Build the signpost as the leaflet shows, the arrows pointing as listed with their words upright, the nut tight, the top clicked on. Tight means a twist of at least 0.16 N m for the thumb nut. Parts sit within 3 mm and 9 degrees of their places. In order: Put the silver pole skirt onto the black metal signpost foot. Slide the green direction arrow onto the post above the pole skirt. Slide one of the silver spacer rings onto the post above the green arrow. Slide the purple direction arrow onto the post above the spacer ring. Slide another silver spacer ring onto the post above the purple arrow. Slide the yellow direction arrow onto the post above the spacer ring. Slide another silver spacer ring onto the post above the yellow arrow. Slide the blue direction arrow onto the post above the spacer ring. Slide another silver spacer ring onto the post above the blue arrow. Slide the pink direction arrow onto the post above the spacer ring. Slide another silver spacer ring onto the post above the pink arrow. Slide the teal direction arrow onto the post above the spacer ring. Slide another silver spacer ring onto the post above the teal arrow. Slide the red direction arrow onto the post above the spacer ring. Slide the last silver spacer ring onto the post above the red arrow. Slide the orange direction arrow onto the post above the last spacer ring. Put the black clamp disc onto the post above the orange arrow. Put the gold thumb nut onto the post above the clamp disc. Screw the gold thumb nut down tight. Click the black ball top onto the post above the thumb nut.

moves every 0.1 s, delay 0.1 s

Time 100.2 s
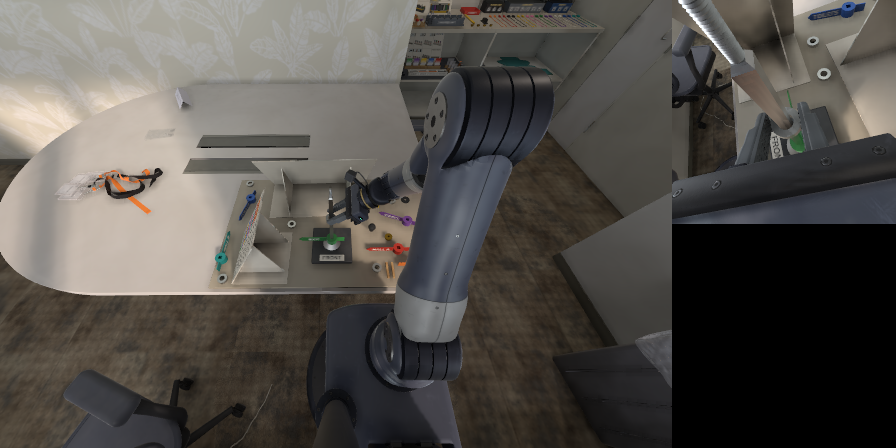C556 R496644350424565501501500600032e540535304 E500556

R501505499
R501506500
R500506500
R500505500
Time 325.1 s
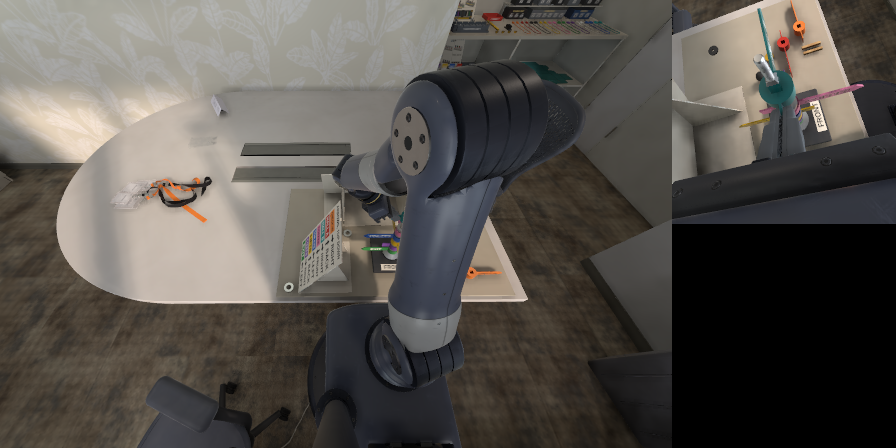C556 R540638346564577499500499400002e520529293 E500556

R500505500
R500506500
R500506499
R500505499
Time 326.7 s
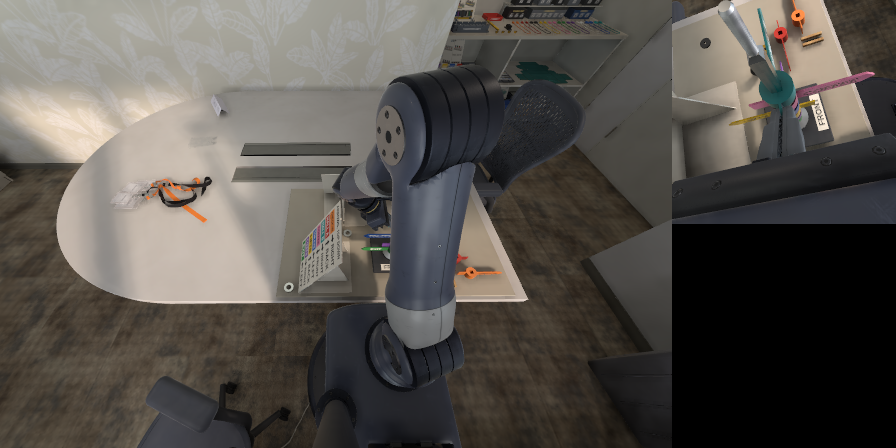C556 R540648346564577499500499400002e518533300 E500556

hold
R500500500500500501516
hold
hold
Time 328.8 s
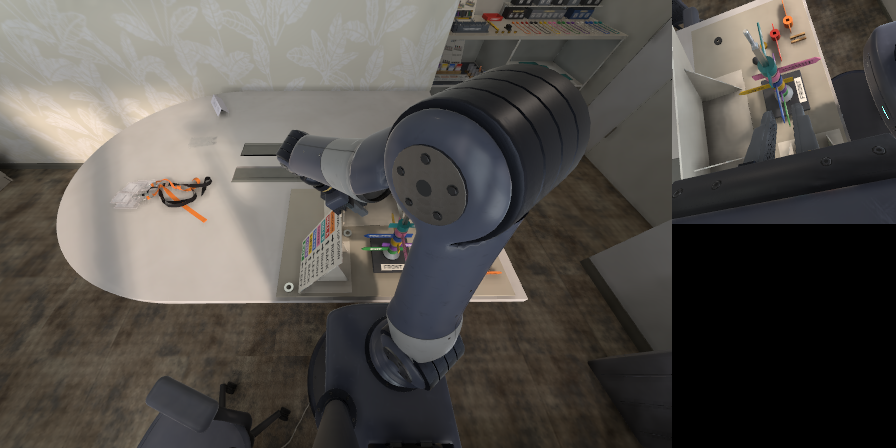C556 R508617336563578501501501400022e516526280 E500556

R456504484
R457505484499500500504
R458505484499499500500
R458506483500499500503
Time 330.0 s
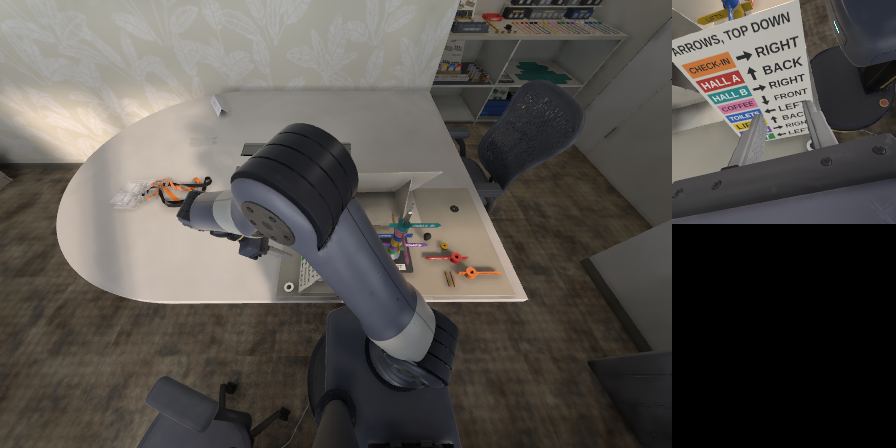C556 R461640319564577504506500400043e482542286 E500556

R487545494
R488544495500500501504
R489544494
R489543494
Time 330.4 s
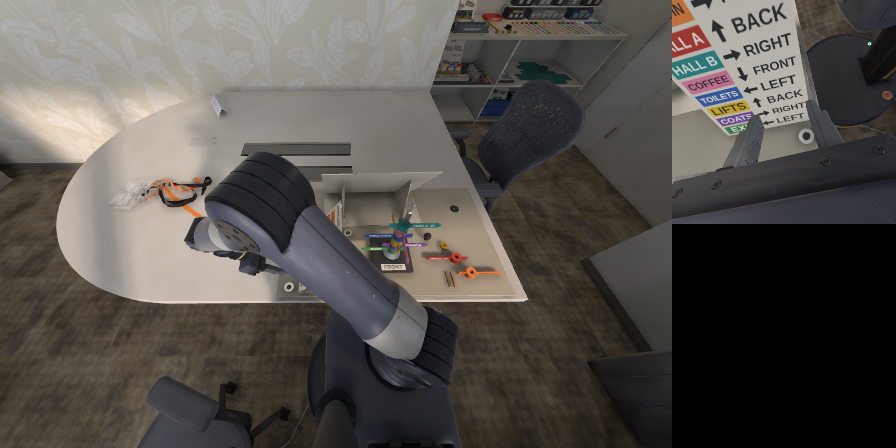C556 R455660317564577504506500400050e470553289 E500556

R489543494
R491543495500501500500
R494540497
R497533498
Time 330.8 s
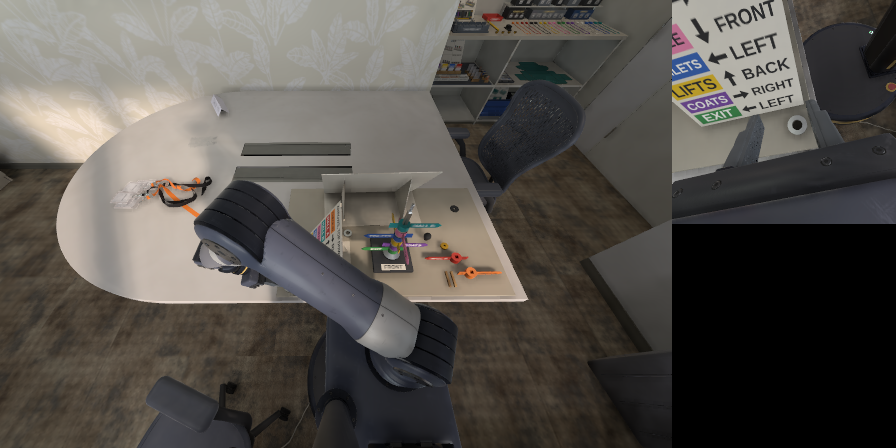C556 R451679315565576503505500400050e461567292 E500556

R499526498
R500522499
R501516500
R501510500
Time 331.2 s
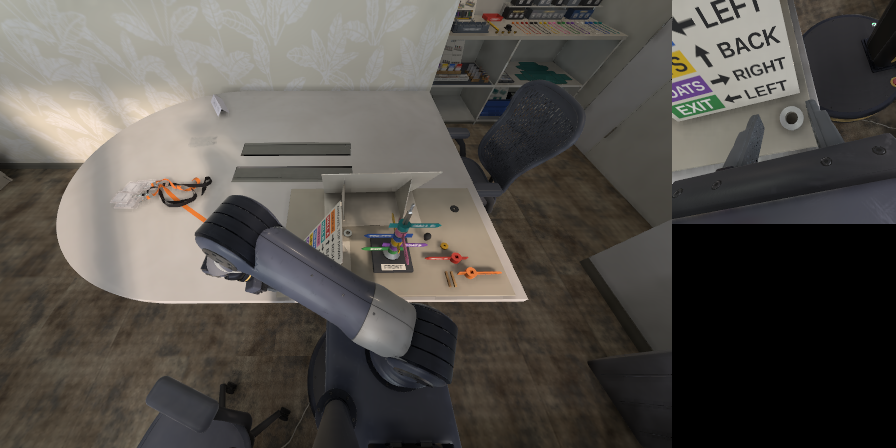C556 R451689314564577503505500400050e457574293 E500556

R500504500
hold
hold
hold
R501501499500500500503
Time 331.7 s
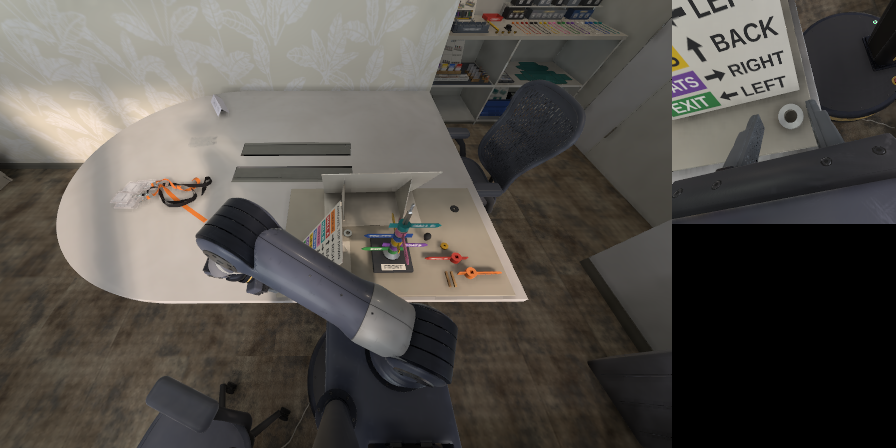C556 R451690314564577503505500400050e457575293 E500556

R502503499
R503504500500500500495
R503505500
R503505499500500501493
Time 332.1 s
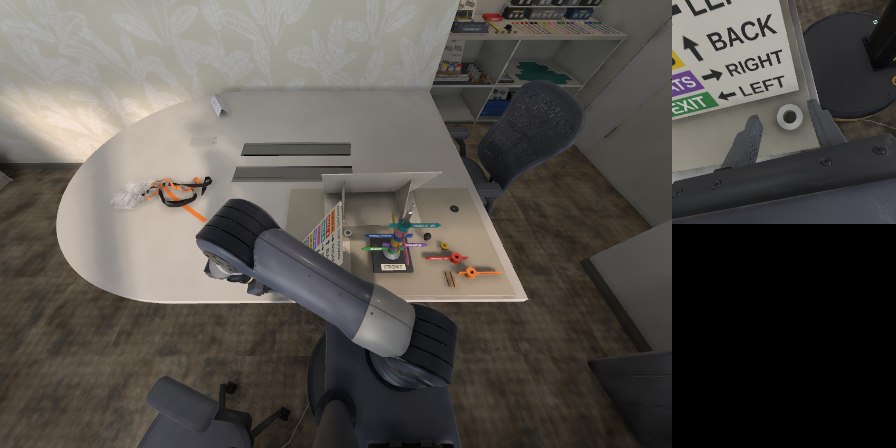C556 R451691314564577503505500400048e456576294 E500556

R503505499
R503504499
R503505500
R503505500
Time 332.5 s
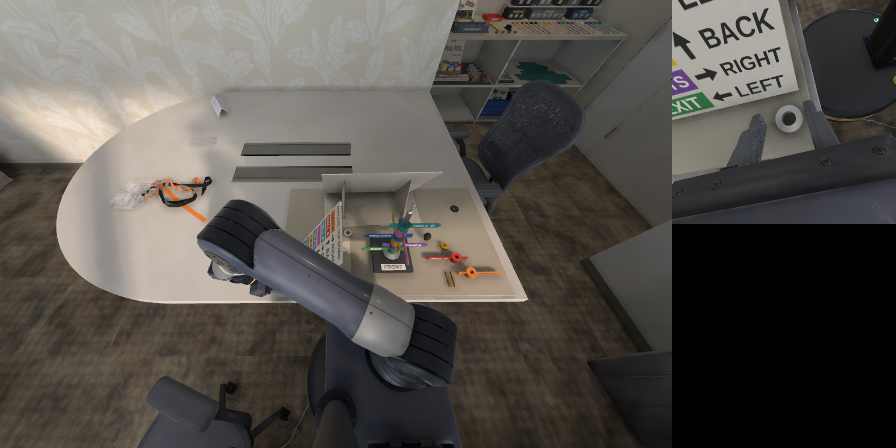C556 R452694314564577503505500400045e456577294 E500556

R503505499
R503505499
R503505499
R503505499500499500500
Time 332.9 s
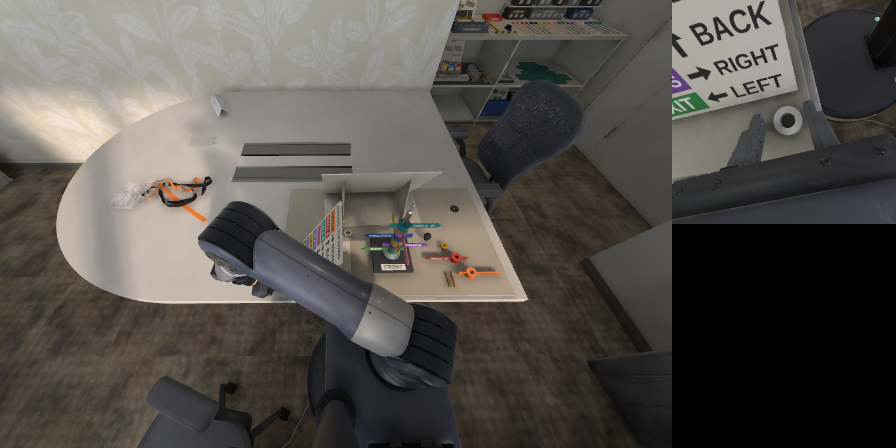C556 R453696314564577503505500400045e455578294 E500556

R503505499
R502505499
R502503500
hold
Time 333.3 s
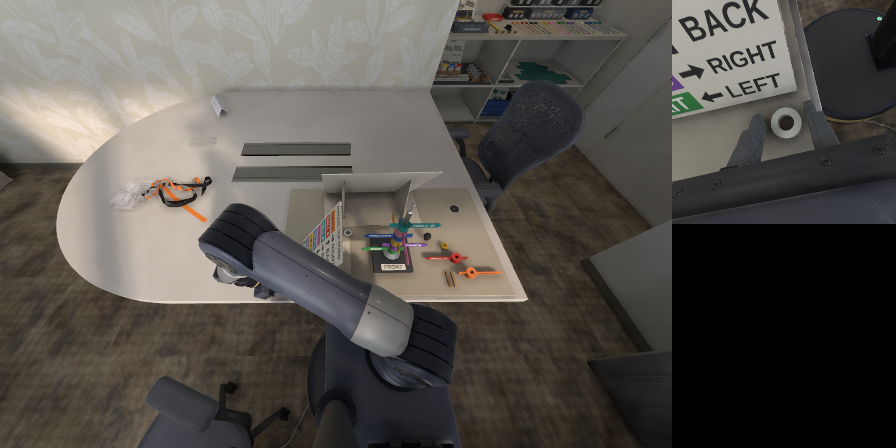C556 R454699314564577504506500400045e455580294 E500556

hold
R501499499500500500460
R501499499500500500460
R501500500500500500460
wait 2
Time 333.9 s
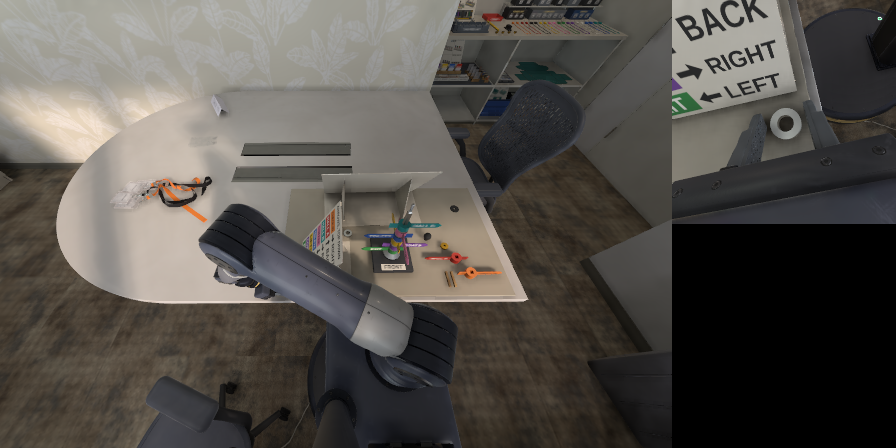C556 R454699314564577504506500400045e455580295 E500556

R500499499501500500460
hold
R501499500500500500500
hold
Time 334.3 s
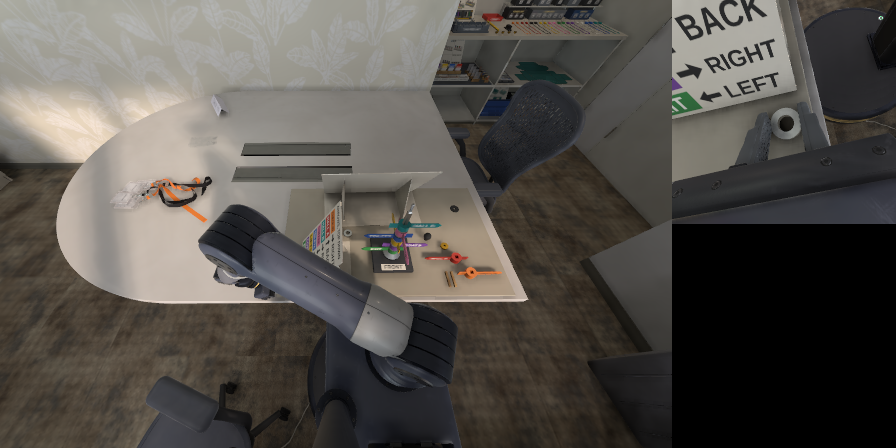C556 R454699313564577504506500400032e455580294 E500556

hold
R501499499
R501493499
R500485500
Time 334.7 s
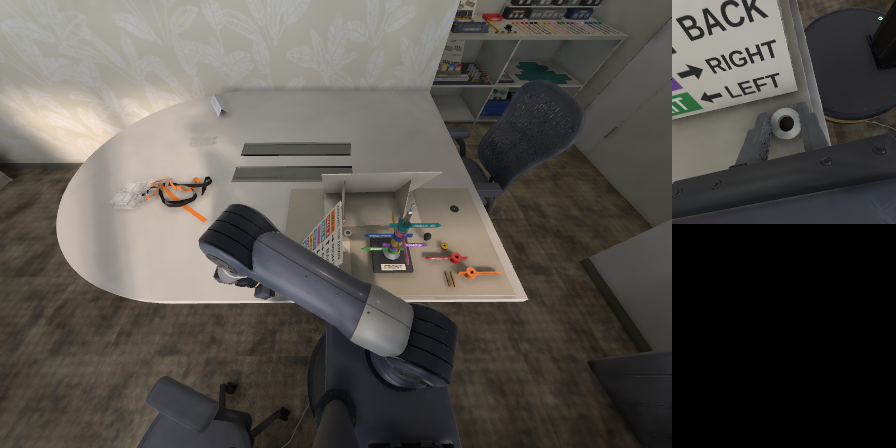C556 R454698314564577504506500400032e455579294 E500556

R501476500
R502469500
R505461500
R508455501
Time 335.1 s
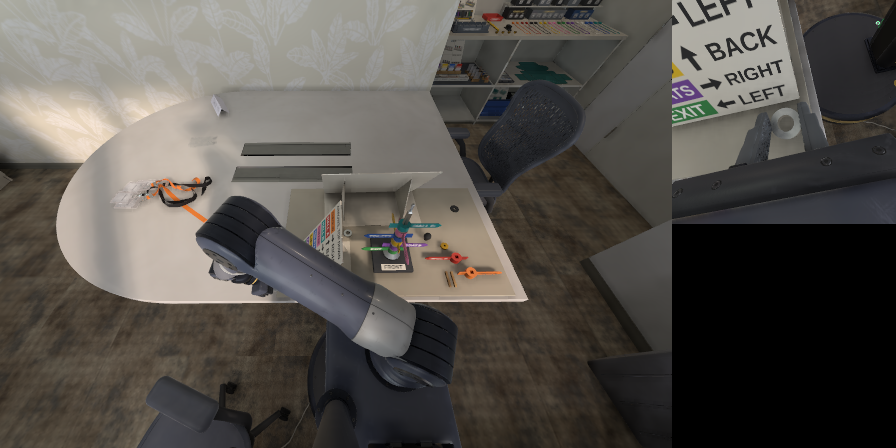C556 R454687314564577504506500400032e460569292 E500556

R510453502
R510454503
R511454504
R512453504
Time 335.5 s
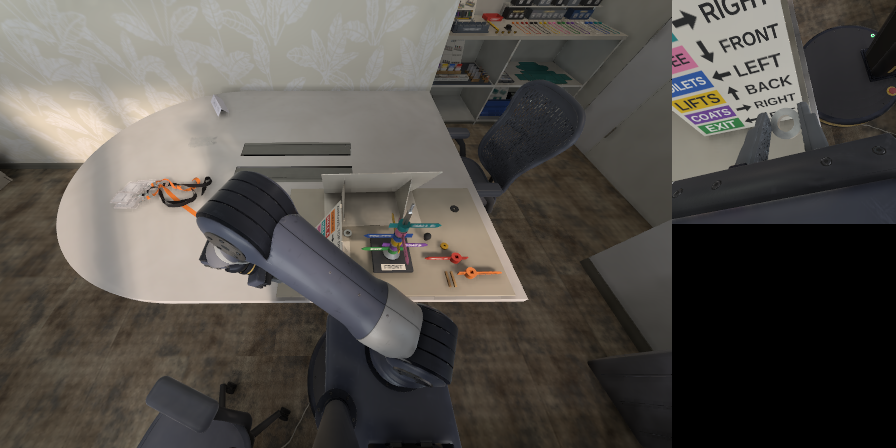C556 R458667315564577504506500400032e470554290 E500556

R512454503
R511454504
R511453504
R511453504
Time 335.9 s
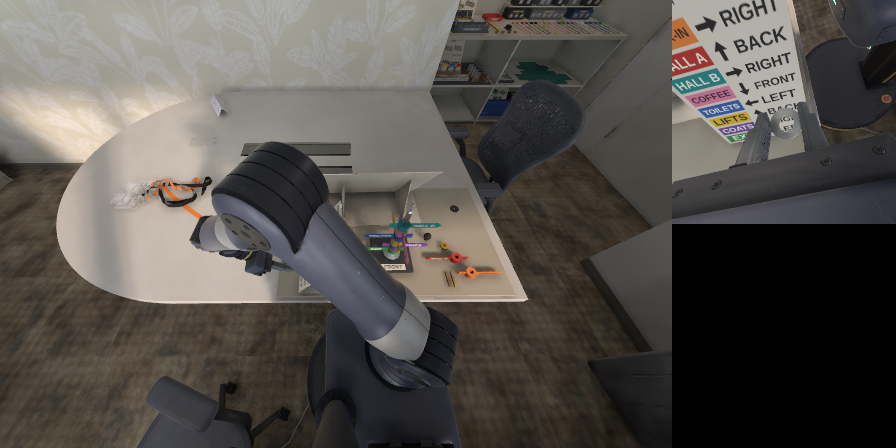C556 R463647316564577504506500400032e482542286 E500556

R512453504
R515455504
R520458505
R525462507
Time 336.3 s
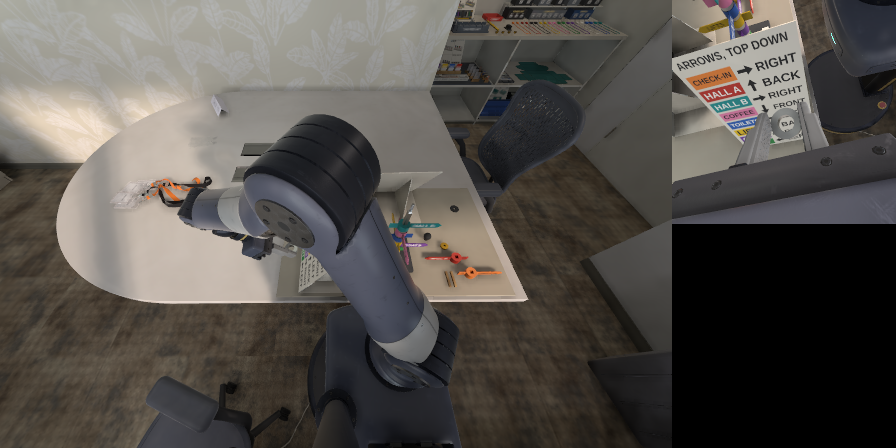C556 R468627318564577504506500400032e494533281 E500556

R531469509
R537475511
R542482513
R544488514
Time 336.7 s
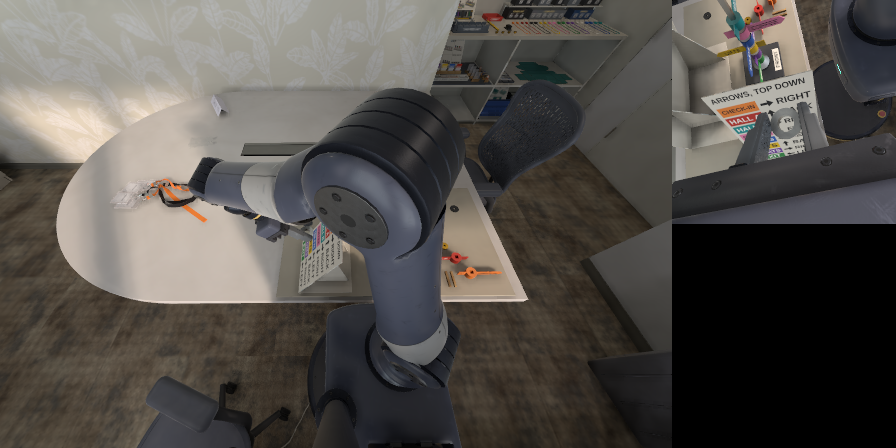C556 R482614323564577504506500400032e507528278 E500556

R545494515
R546497516
R546498515
R546497515
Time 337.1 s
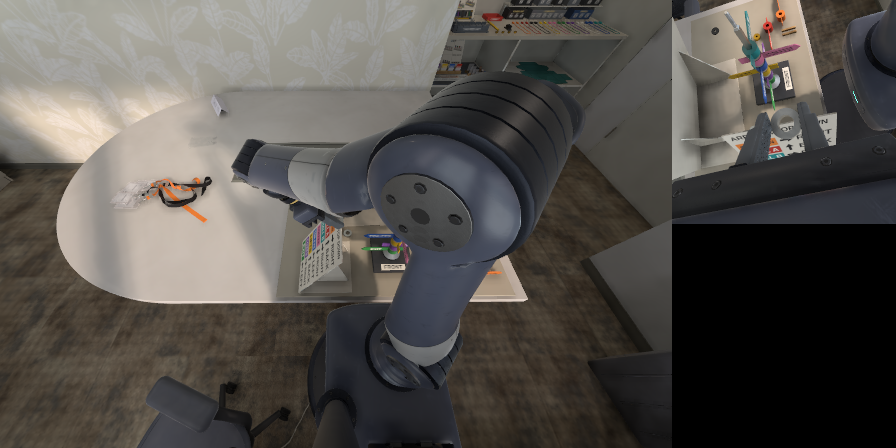C556 R502612329564577503506500400032e518525275 E500556

R546497515
R546498515
R546499515
R545500516
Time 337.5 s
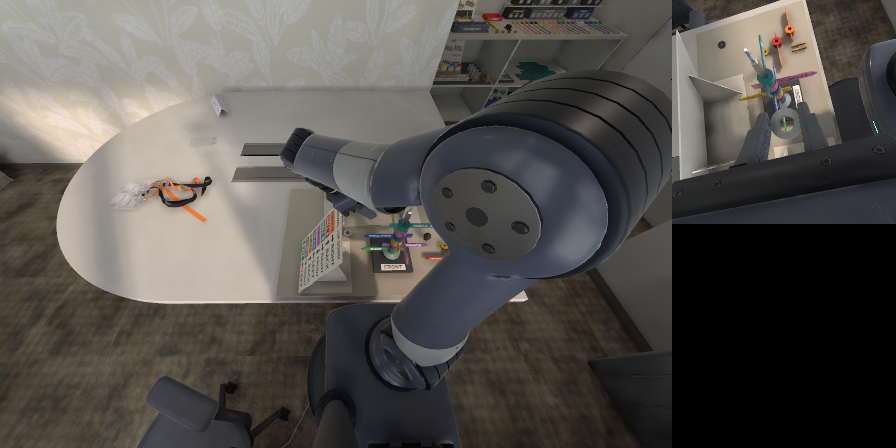C556 R521611335564577503506500400032e525523272 E500556

R544501517
R543501517
R538502515
R533503513
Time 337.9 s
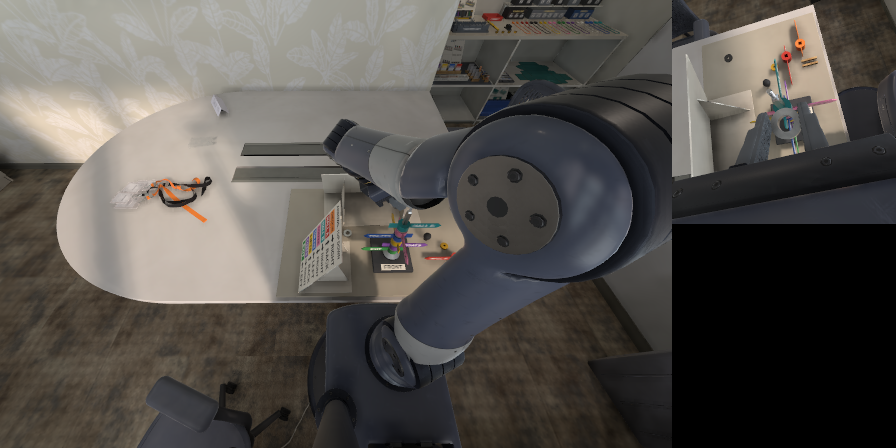C556 R540612342564577503506500400032e528523272 E500556

R524506510
R516510507
R508511503
R503509501
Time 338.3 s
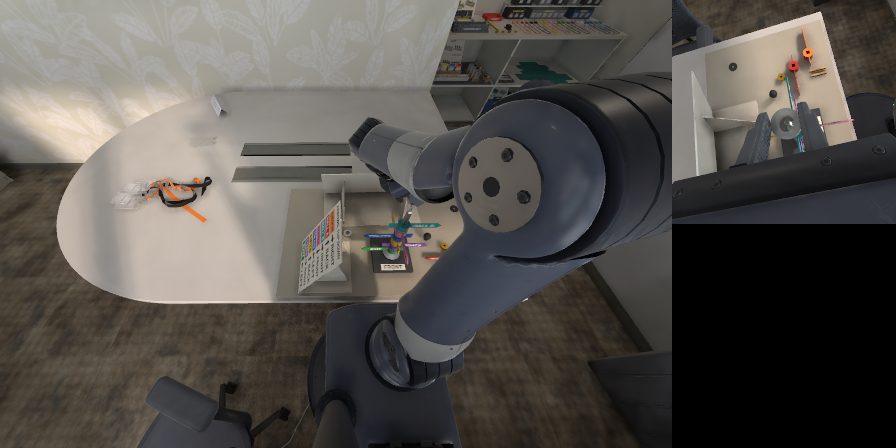C556 R549615346564577504506500400032e528524275 E500556

R500505500
hold
hold
hold
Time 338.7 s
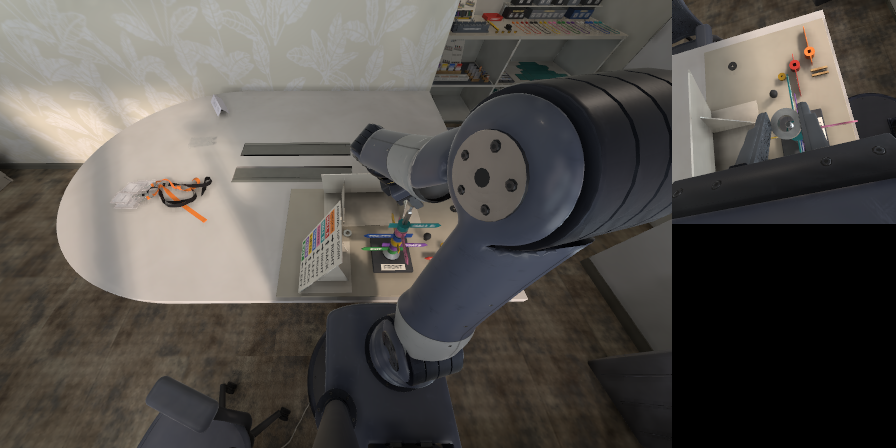C556 R550617346564577504506500400032e528524276 E500556

R501501500
R501503500
R501505500
R501506499
R501506499
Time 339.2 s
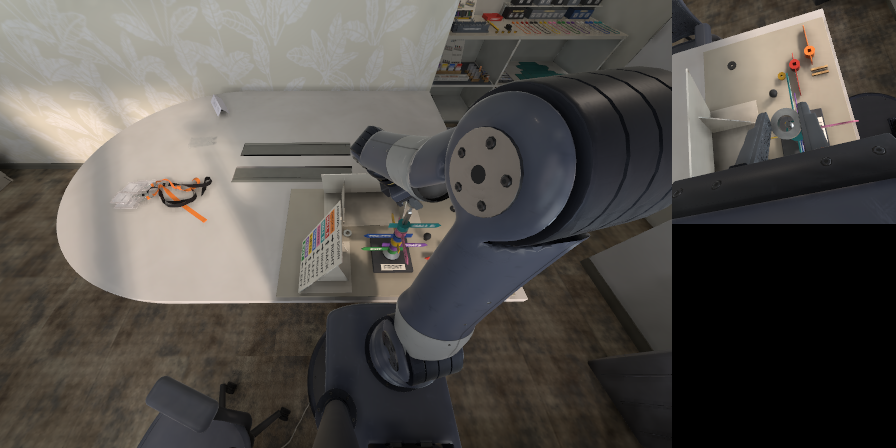C556 R550619346564577504506500400032e528524277 E500556

R500505500
R500504500
R500503500
hold
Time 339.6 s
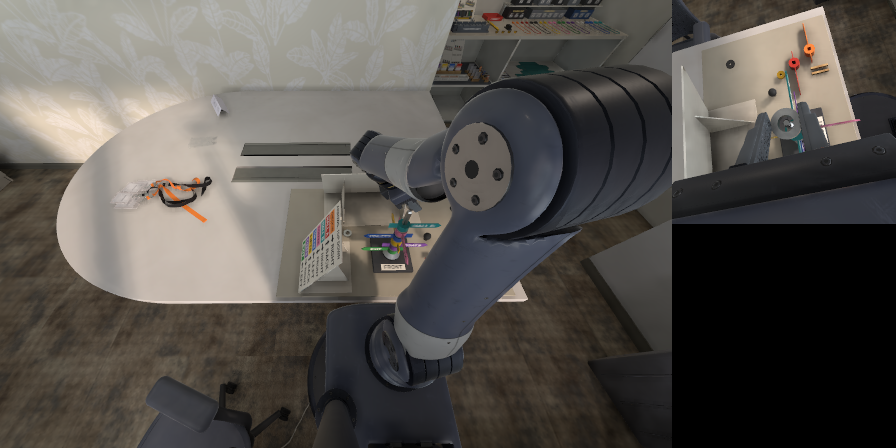C556 R550621346564577504506500400032e527524278 E500556

R501500499
R501500499
hold
R501500500499500501500
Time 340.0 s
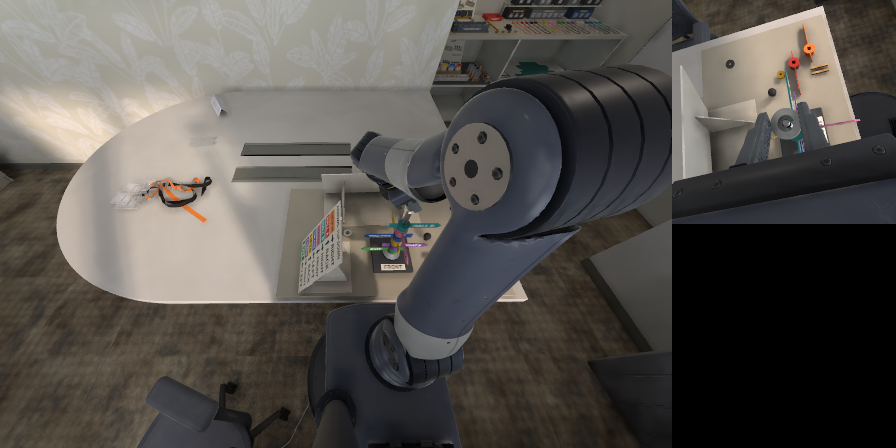C556 R550621346564577504506500400032e527524278 E500556

R501501499
R501503499
R501504499
R501505500
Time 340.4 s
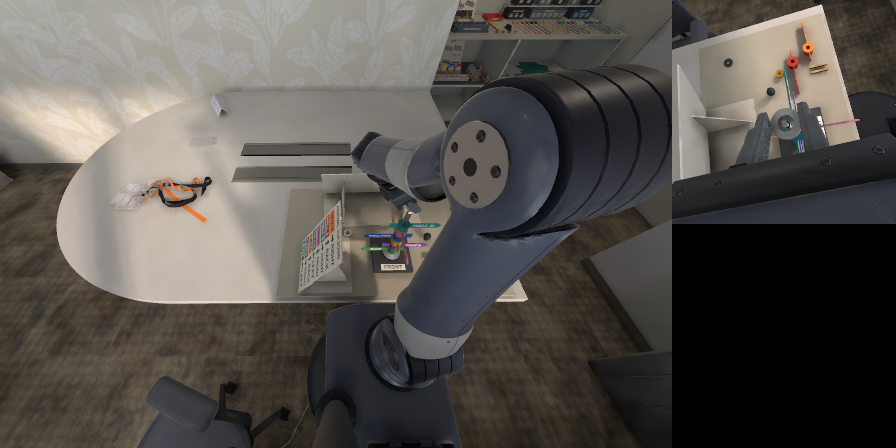C556 R550622346563577503506499400032e527525279 E500556

R500506500
R500506499
R501505499
R501505499
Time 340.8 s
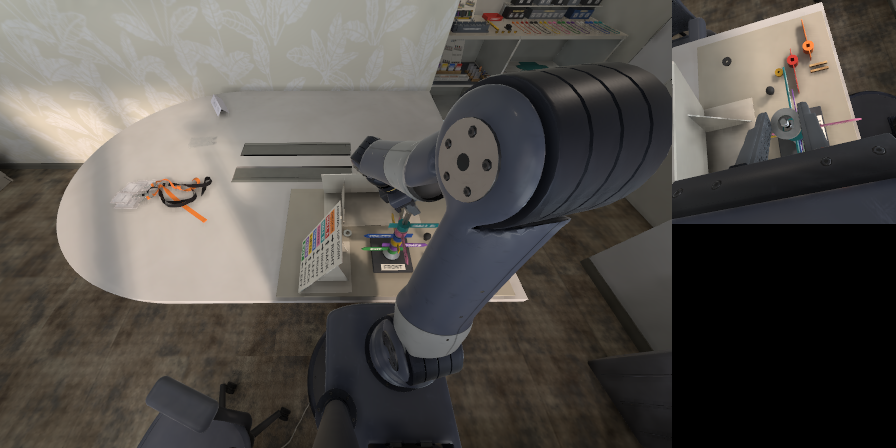C556 R550625346563577503506499400032e527525280 E500556

R500505500
R500505500
R501505500
R501505499
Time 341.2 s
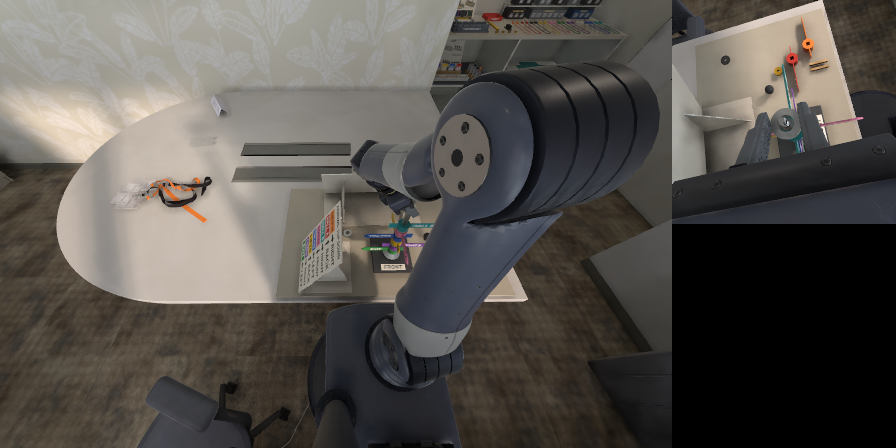C556 R550627346563577503506499400032e527525282 E500556

R501505499
R500505500
R500506500
R500506500
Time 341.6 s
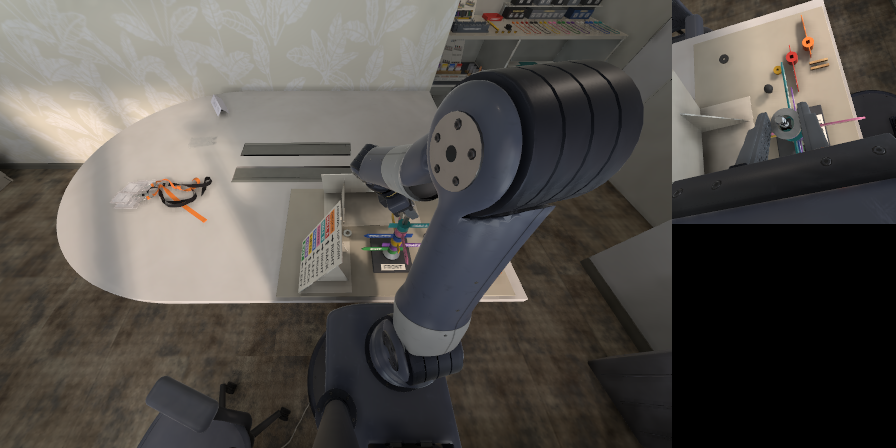C556 R550630346563577503506499400032e526526284 E500556

R501505499
R501505499
R501506499
R500506499
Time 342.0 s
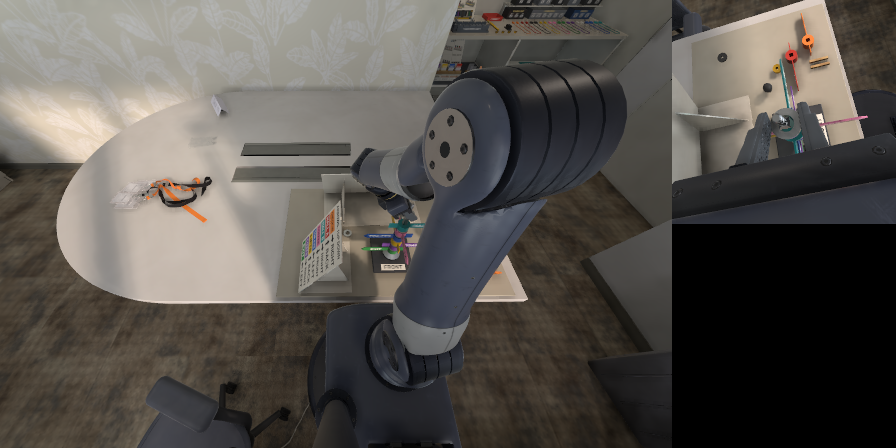C556 R550632346563577503506499400032e526526286 E500556

R500505500
R500505500
R501505500
R501505499
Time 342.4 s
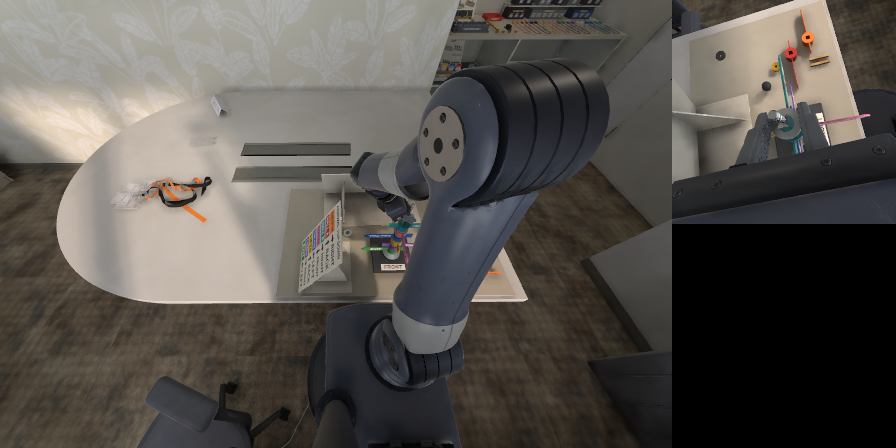C556 R550635346563577503506499400032e525527288 E500556

R501505499
R500506500
R500506500
R501505499
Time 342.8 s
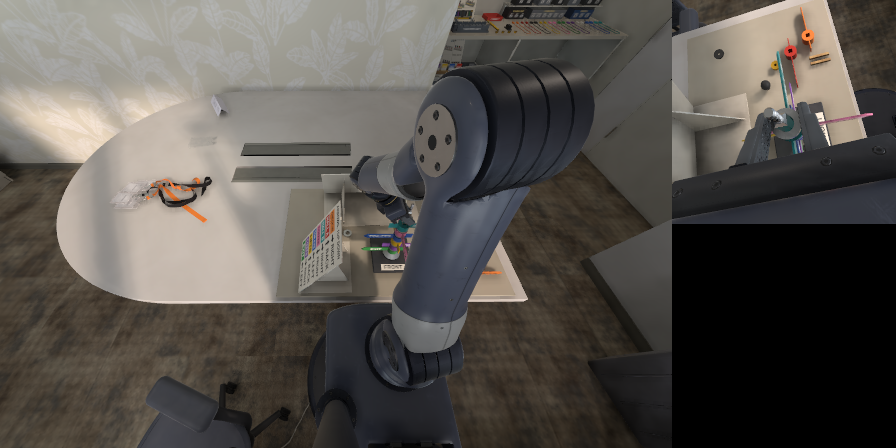C556 R550637346563577503506499400032e525528290 E500556

R501505499
R501506499
R500506500
R500506500
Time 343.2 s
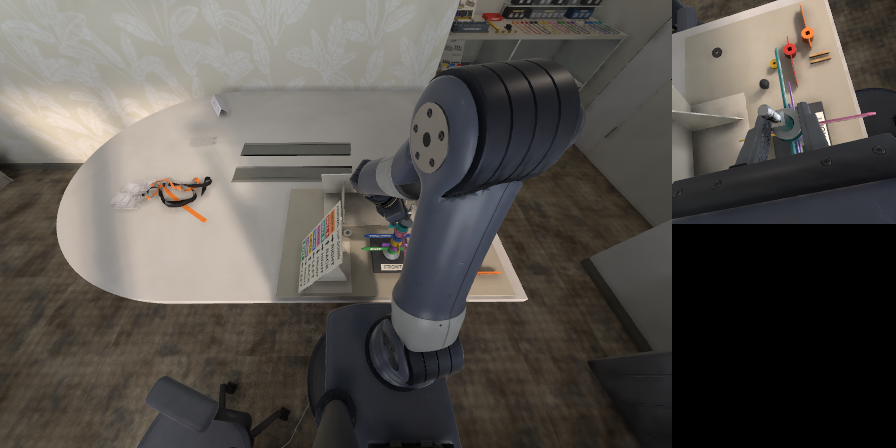C556 R550640345563577503506499400032e524529292 E500556

R500505500
R501505499
R501505499
R501504499
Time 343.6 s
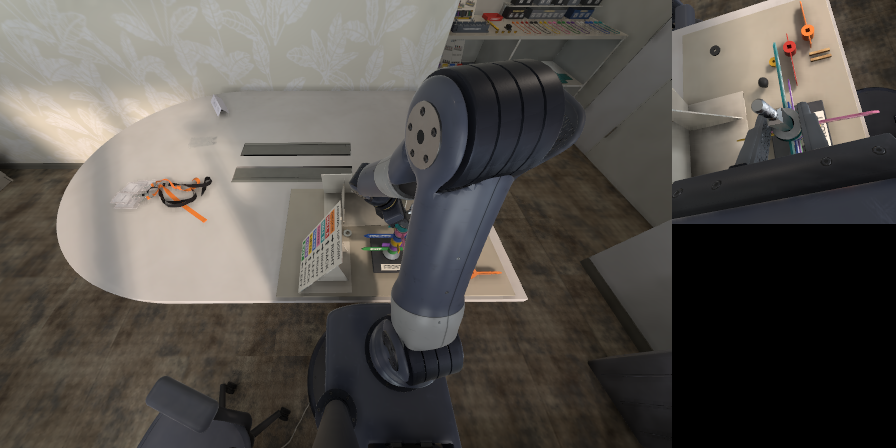C556 R550642345563577503506499400032e524529294 E500556

hold
R501500500
hold
hold
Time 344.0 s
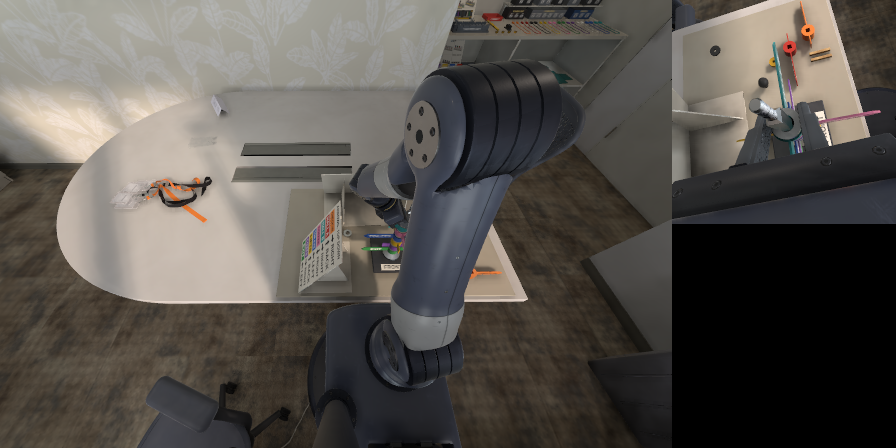C556 R550642346563577503506499400032e524529294 E500556

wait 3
R500500499500500500515
hold
hold
R501500500
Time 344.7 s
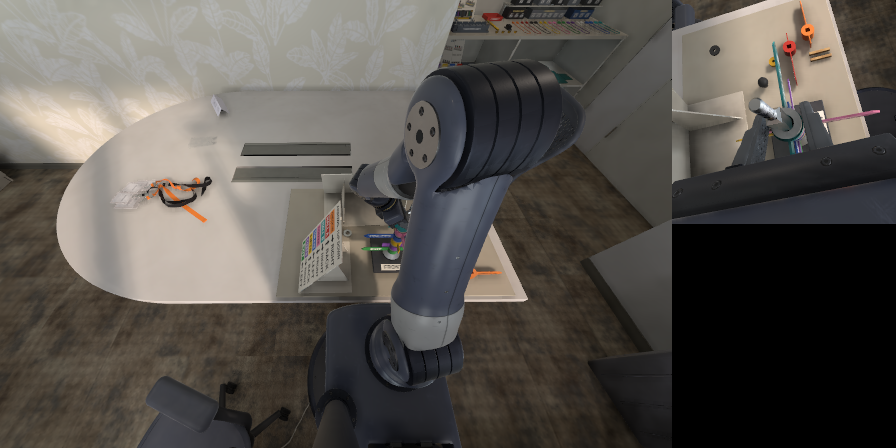C556 R550642345563577503506499400046e524529294 E500556

hold
hold
R499493500
R497486500500500499500
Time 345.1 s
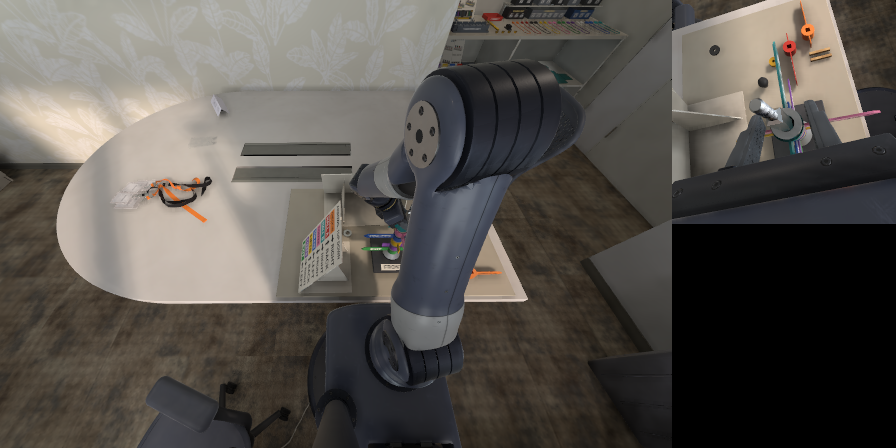C556 R550641346563577503506499400047e524529293 E500556

R495478499
R494471498
R492464499501501500500
R492459499500501501500
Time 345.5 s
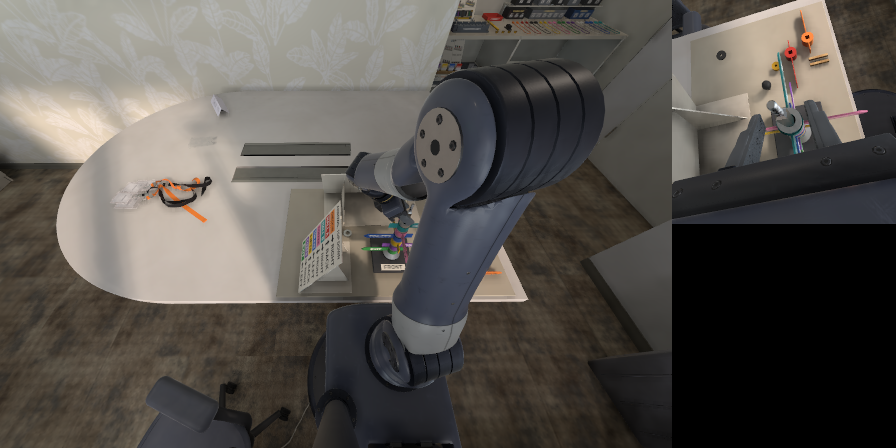C556 R547629345564577503505500400047e525526284 E500556

R499459497498501504500
R507462496497502509500
R517472495497504513500
R524484494498504514500
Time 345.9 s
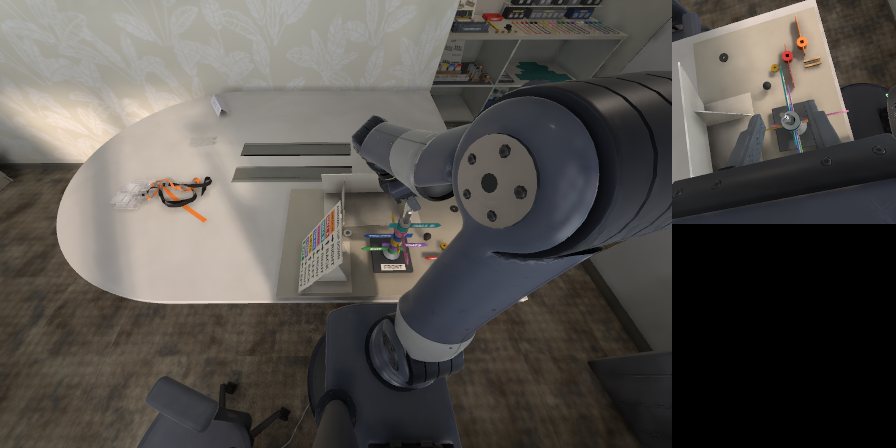C556 R549613344554584499503497400047e530523272 E500556

R532494495499503515500
R537500495499503515504
R540503496499503514500
R540506497499502512500
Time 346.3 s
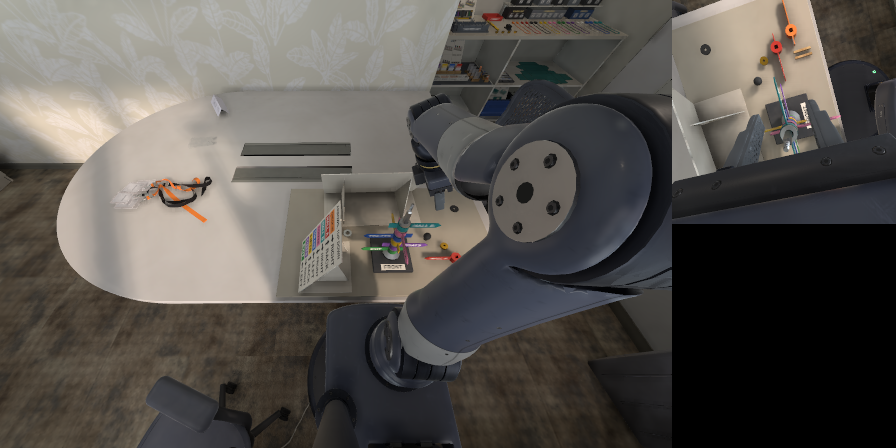C556 R564612342534594495499495400051e533523268 E500556

R542508498499501510500
R543509499499501509500
R543511499499501509500
R542511499500500509500
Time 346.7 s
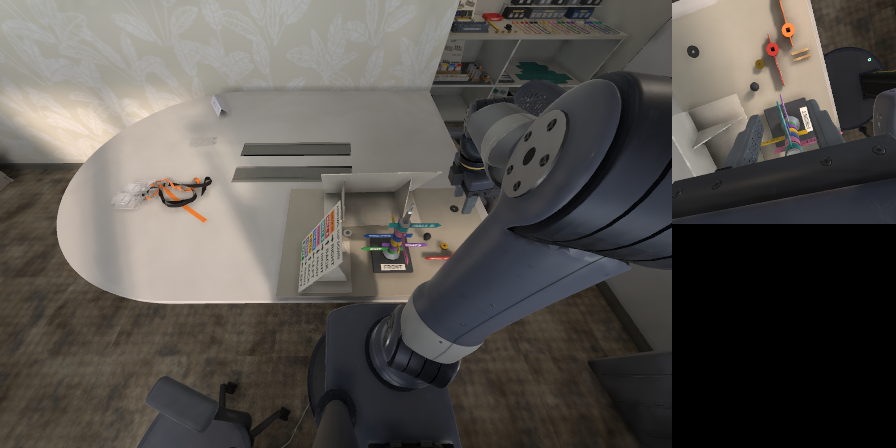C556 R582616341519598493498494400051e539524275 E500556

R542512499501500509500
R540515500502500508500
R538521500502500507500
R534526500503500506504
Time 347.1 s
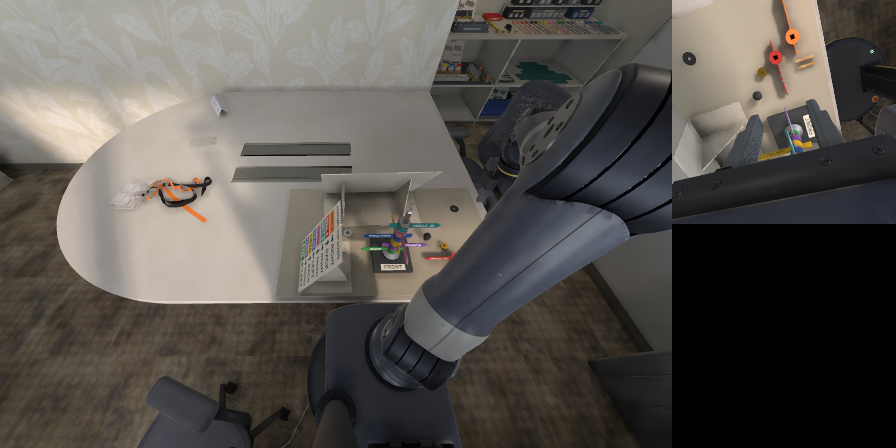C556 R599624341506600496499496400051e550528284 E500556

R527532500503500504500
R521537500502500503500
R514541500502500502500
R508544499
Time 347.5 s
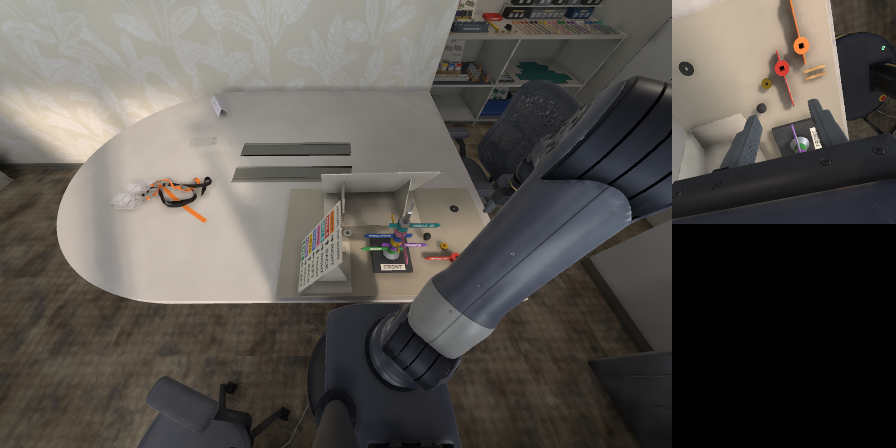C556 R609639341500600499499499400055e561533291 E500556

R503544499
R501545499
R501545499
R500545499
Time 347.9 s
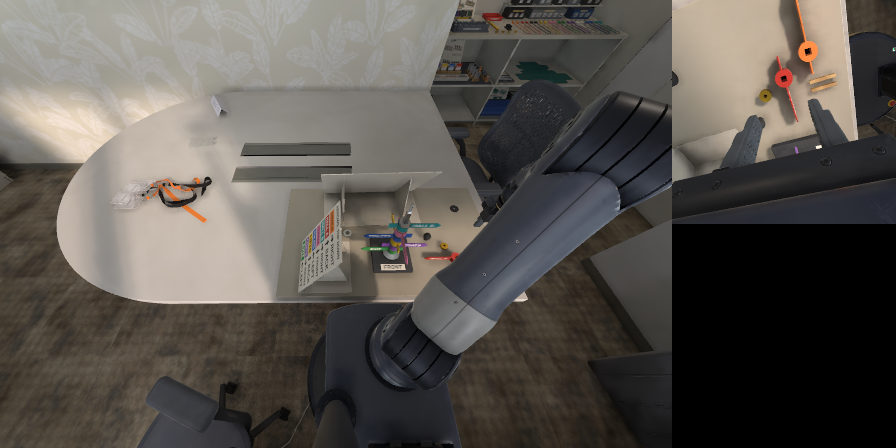C556 R610659341500600499499499400055e569540299 E500556

R499545500
R499543500
R499539500
R499533499
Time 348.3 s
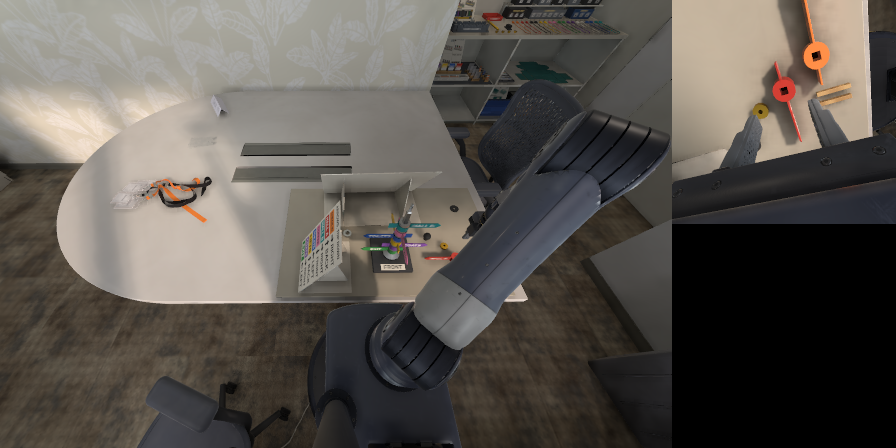C556 R610678341500600499499499400055e577550307 E500556

R500525499
R500520499
R499515499
R500510500
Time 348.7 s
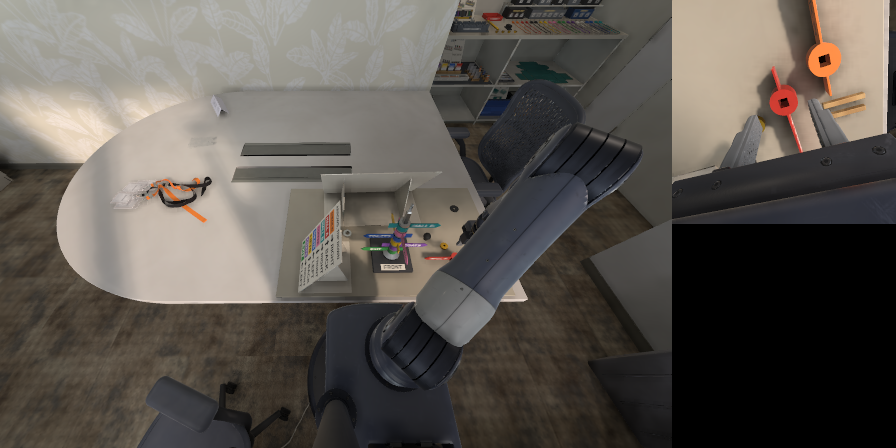C556 R610688341500600499499499400055e580556310 E500556

R500505500
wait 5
R499499499
hold
hold
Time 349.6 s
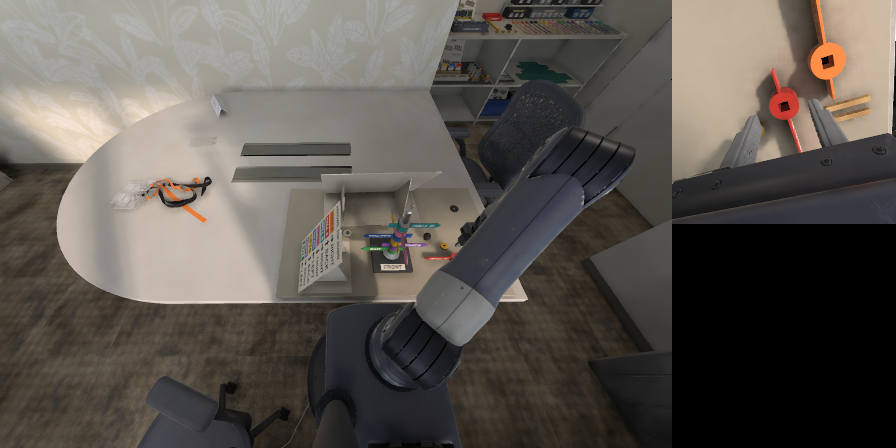C556 R610689341500600500499500400055e581557311 E500556

hold
R499501499500500500503
R499503499
R499505500500500500496
R500505500
